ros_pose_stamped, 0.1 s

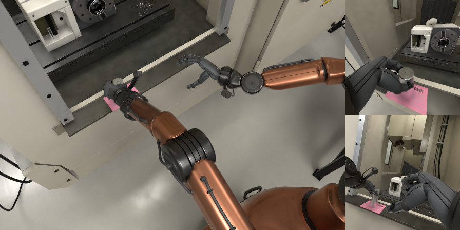R 612 -62 487, 44 71 -54, 83 -9 56, 71, tips 13 -3 104, 17 81 106, 3 81 105, -10 81 102. L 774 113 381, 48 -50 -72, -72 -69 1, 31, tips 13 -17 104, 18 -60 105, 3 -61 105, -10 -55 103. Camera 200 309 1264, 36 -28 -89, -59 -81 2
right_pose: {position: {x: 0.6120, y: -0.0619, z: 0.4865}, orientation: {x: -0.566, y: -0.670, z: -0.474, w: 0.069}}
right_gripper: {position: 0.0707}
right_thumb: {thumb_x: 0.0128, thumb_y: -0.0025, thumb_z: 0.1042}
right_index: {index_x: 0.0175, index_y: 0.0807, index_z: 0.1056}
right_middle: {middle_x: 0.0030, middle_y: 0.0810, middle_z: 0.1050}
right_ring: {ring_x: -0.0102, ring_y: 0.0806, ring_z: 0.1022}
left_pose: {position: {x: 0.7744, y: 0.1125, z: 0.3806}, orientation: {x: 0.854, y: -0.362, z: 0.343, w: 0.148}}
left_gripper: {position: 0.0312}
left_thumb: {thumb_x: 0.0130, thumb_y: -0.0168, thumb_z: 0.1043}
left_index: {index_x: 0.0178, index_y: -0.0605, index_z: 0.1052}
left_middle: {middle_x: 0.0031, middle_y: -0.0607, middle_z: 0.1053}
left_ring: {ring_x: -0.0102, ring_y: -0.0553, ring_z: 0.1026}

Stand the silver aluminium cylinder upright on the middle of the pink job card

right_gripper: {position: 0.0713}
right_thumb: {thumb_x: 0.0126, thumb_y: -0.0034, thumb_z: 0.1044}
right_index: {index_x: 0.0174, index_y: 0.0808, index_z: 0.1056}
right_middle: {middle_x: 0.0031, middle_y: 0.0815, middle_z: 0.1054}
right_ring: {ring_x: -0.0101, ring_y: 0.0808, ring_z: 0.1021}
left_pose: {position: {x: 0.7735, y: 0.1126, z: 0.3790}, orientation: {x: 0.854, y: -0.361, z: 0.342, w: 0.148}}
left_gripper: {position: 0.0162}
left_thumb: {thumb_x: 0.0131, thumb_y: -0.0339, thumb_z: 0.1003}
left_index: {index_x: 0.0169, index_y: -0.0505, index_z: 0.1032}
left_middle: {middle_x: 0.0042, middle_y: -0.0547, middle_z: 0.1033}
left_ring: {ring_x: -0.0101, ring_y: -0.0523, ring_z: 0.1015}
